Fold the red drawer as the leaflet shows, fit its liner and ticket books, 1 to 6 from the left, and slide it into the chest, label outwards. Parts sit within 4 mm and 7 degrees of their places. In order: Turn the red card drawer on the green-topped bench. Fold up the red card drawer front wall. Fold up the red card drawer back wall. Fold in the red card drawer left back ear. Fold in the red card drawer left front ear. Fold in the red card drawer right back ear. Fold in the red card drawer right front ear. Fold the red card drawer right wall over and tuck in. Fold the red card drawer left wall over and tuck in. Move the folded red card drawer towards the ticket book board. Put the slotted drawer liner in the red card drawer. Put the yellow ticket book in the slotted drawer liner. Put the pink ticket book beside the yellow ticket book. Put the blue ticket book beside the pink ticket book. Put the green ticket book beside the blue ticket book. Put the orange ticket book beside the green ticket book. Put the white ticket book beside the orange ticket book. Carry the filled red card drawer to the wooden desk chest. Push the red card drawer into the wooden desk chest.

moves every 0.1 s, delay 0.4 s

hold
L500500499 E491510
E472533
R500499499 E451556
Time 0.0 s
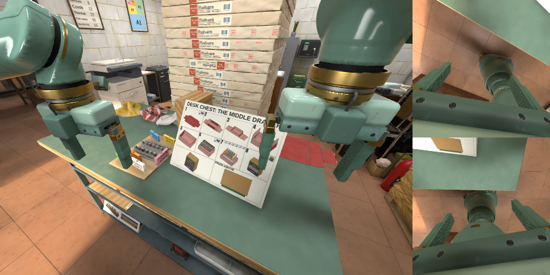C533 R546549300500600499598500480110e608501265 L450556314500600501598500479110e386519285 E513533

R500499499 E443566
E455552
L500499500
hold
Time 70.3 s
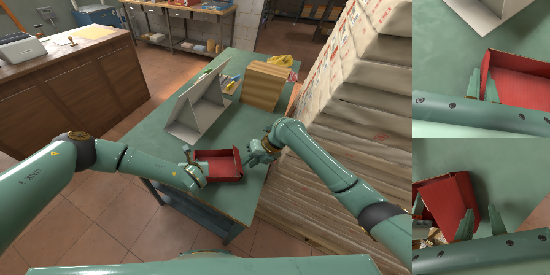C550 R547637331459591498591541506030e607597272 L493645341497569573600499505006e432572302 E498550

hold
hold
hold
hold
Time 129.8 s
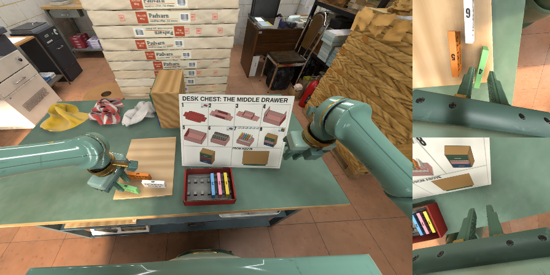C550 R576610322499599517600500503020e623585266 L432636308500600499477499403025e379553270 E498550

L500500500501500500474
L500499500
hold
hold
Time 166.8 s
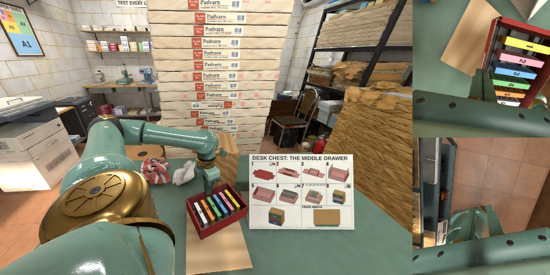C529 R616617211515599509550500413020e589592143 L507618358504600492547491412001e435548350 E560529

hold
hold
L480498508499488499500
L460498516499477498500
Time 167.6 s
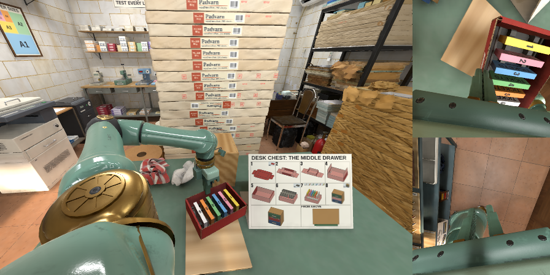C529 R616617211515599508550500413020e589592143 L501618360506600492557490418001e426548344 E560529

L458500526499474498500e484501480
L462501531499475499500e492501489
L471503536499479499500e500501500
L480504540500483499500e508502511
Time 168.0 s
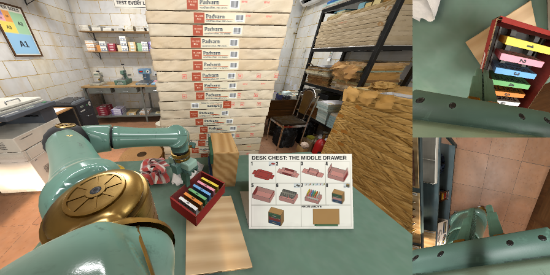C529 R616617211515599509550500413020e589592143 L481617369511599494585487449001e414549331 E560529

L488505542500488500500e515502519
L495506542500491500500e520502523
L500506543500493499500
L503506544501494499500
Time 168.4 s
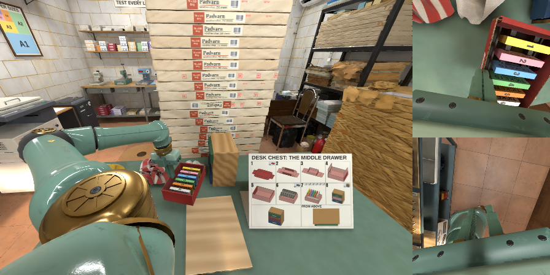C529 R616617211515599509550500413020e589591143 L466619383515599497597485482001e413549330 E560529

L503506543501495500500
L504506542500495500500
L507507539500495499500
L512507534501496499500
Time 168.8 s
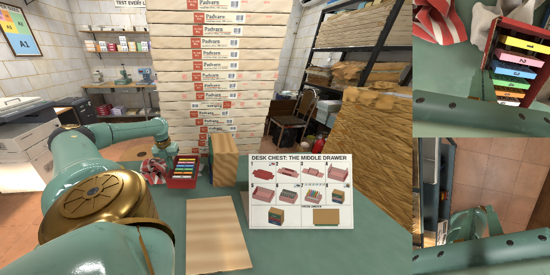C529 R616617211515599509550500413020e589592143 L463622402516599498599484497001e424550342 E560529

L517507521502498500500
L521506508
L515503501
L506500500
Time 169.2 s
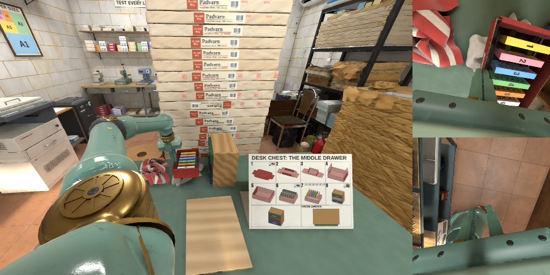C529 R616617211515599508550500413020e590592143 L465626420516599499599484505001e443549354 E560529

hold
hold
hold
hold
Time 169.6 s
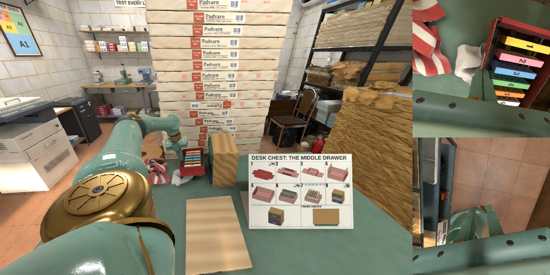C529 R616617211515599508550500413020e589592143 L471628423516599501599484506001e448550356 E560529

L501498499
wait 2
L507498500500500497500
L514498500501500496500
L516498499501500497500
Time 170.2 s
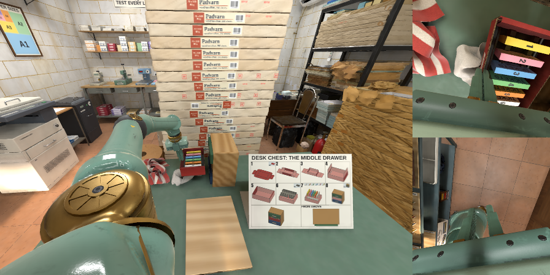C529 R616617211515599508550500413020e590592143 L471628423516599501599484506001e448550356 E560529

L515498499500500497500
L514498500
L513499500
L509501500
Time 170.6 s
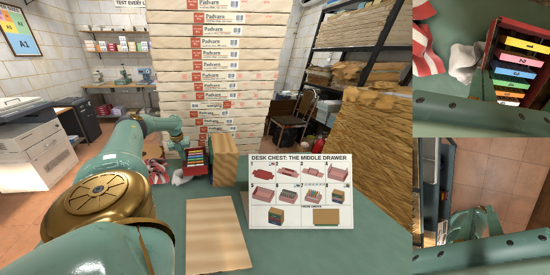C529 R616617211515599508550500413020e589592143 L476628423519598501598481506001e449550356 E560529

L506503500500500500500
L507499500500500502500
L510495500500500503500
L513493501500500503500
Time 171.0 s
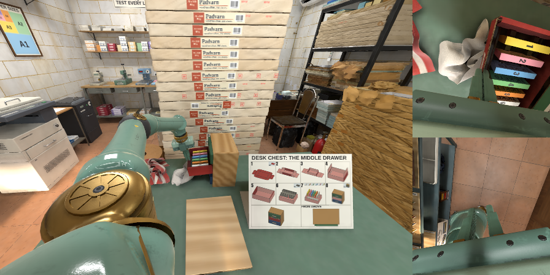C529 R616617211515599508550500413020e589592143 L482628424520598501598480506001e451550357 E560529

L512493501500500504500
L512494500500500504500
L514495500500500502500
L515496500500500501500
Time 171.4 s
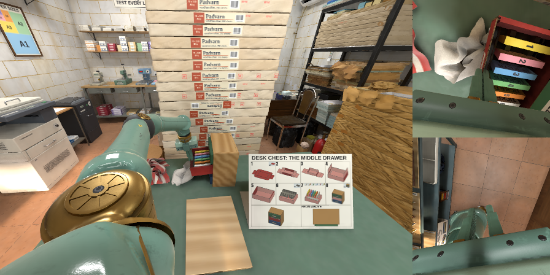C529 R616617211515599508550500413020e589592143 L486627424516599501599484506001e455550358 E560529

L516498500
L516499501
L516499501
L510499500
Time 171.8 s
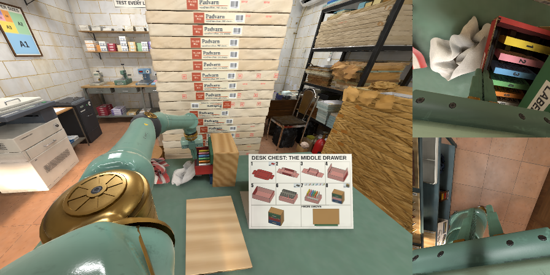C529 R616617211515599508550500413020e590592143 L492626424511599501599489506001e460549360 E560529

hold
hold
hold
hold
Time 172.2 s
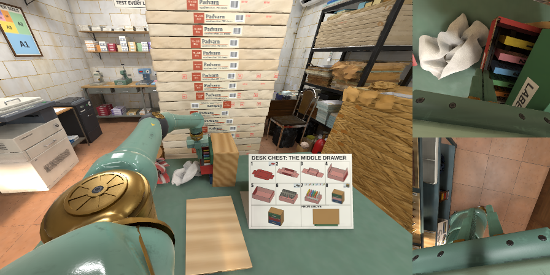C529 R616617211515599508550500413020e589592143 L498626425511599501599489506001e464550360 E560529

hold
L499499500
hold
L499499499499500500500
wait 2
L499500500500500500514
L499500500500500500511
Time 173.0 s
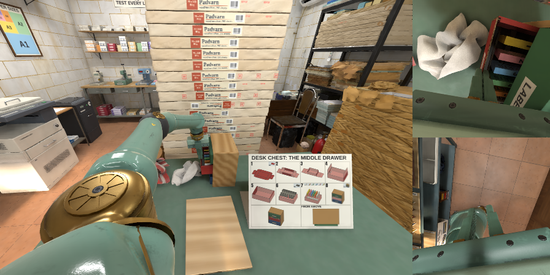C529 R616617211515599509550500413020e589592143 L498625425511599501599489506001e465550360 E560529

hold
hold
L500496499
L500490499
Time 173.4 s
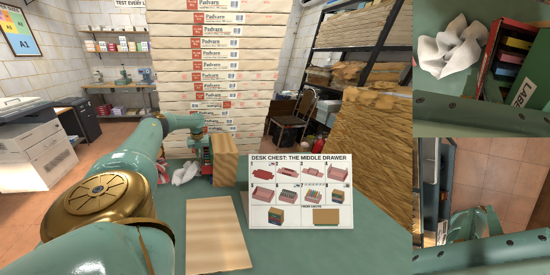C529 R616617211515599509550500413020e589592143 L497626425511599501599489506011e465550360 E560529

L499485499
L499484500
L496488500500500497503
L491496499500500491500
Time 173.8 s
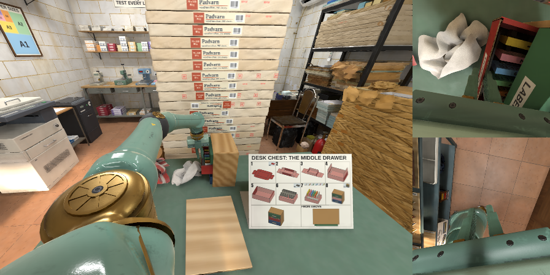C529 R616617211515599508550500413020e589592143 L497624425511599501599489506011e464549360 E560529

L486501498500500487493
L484503498500500486500
L490508499501500485495
L498518499501500483500
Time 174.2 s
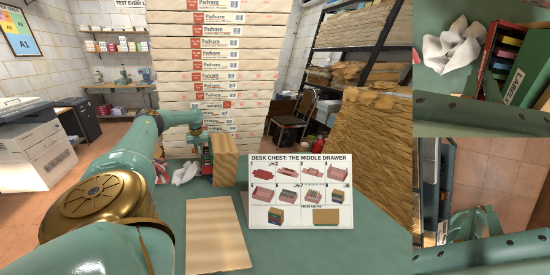C529 R616617211515599509550500413020e589592143 L495619425517599501598483506014e458548359 E560529

L505522500501500484500
L512518502501500488500
L518512501501500493500
L521505501500499497500e508511500
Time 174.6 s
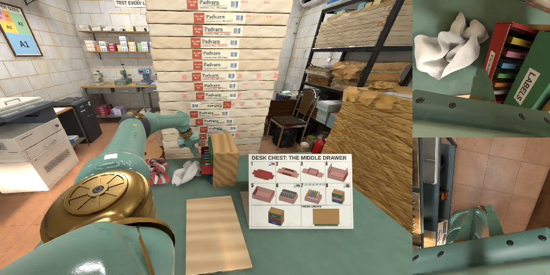C529 R616617211515599509550500413020e589592143 L492624424539592502592461505000e451550357 E560529

L521501501e508510500
L521501500500500500500e510507502
L520500501e510506502
L515500501
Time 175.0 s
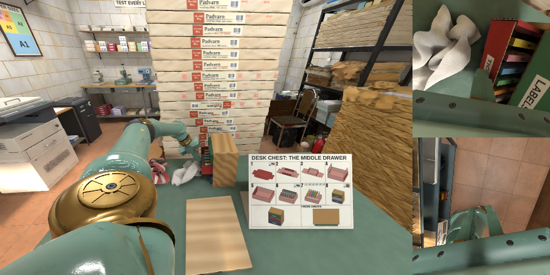C529 R616617211515599509550500413020e589592143 L499629425550587503586450505000e454555358 E560529

L508499500
L504499500
hold
hold
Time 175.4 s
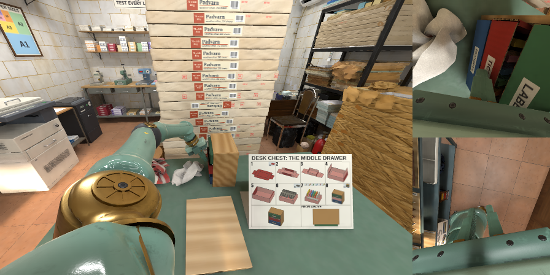C529 R616617211515599508550500413020e589592143 L506630425550587503587450506000e458558359 E560529

L488497499
L476493498500500500514
L469487498500500501509
L469483498500500503523
L469477498499500506500
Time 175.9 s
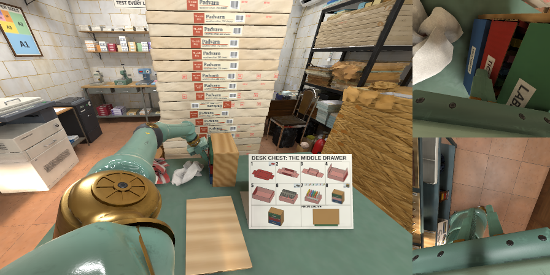C529 R616617211515599508550500413020e589592143 L507630425550587503586450505000e458557358 E560529

L468471498499500509533
L467469498499500510500
L469471498499500509500
L481482499
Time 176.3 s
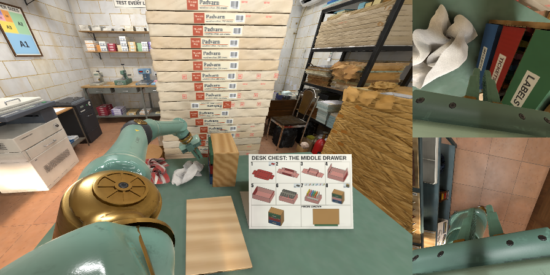C529 R617617211515599509550500413020e590592143 L494624424547588503588453506029e448552356 E560529

L494495500500500502500
hold
hold
hold
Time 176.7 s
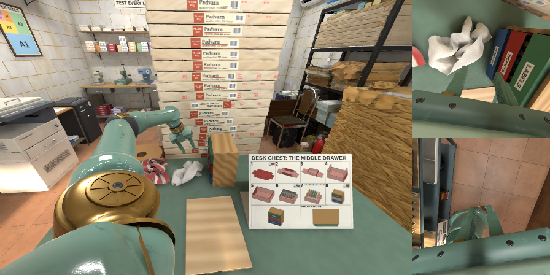C529 R617617211515599509550500413020e590592143 L481611424535594502593465506049e442547354 E560529

hold
hold
hold
hold
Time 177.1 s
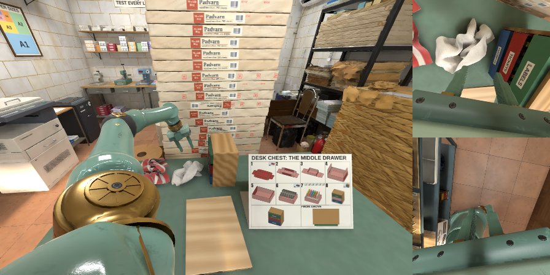C529 R616617211515599509550500413020e589592143 L480611424534594502594466506049e442547354 E560529

hold
hold
hold
hold
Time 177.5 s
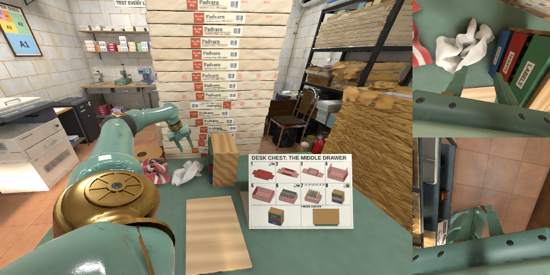C529 R616617211515599509550500413020e589592143 L480611424534594502594466506049e442547354 E560529

hold
hold
hold
hold
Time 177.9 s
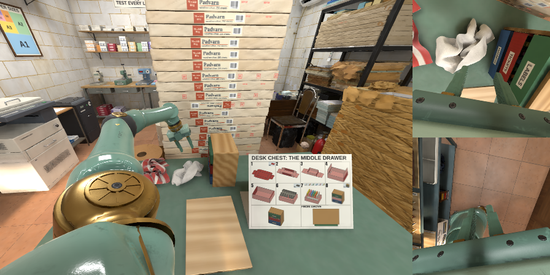C529 R616617211515599509550500413020e589592143 L480611424534594502594466506049e442547354 E560529

done
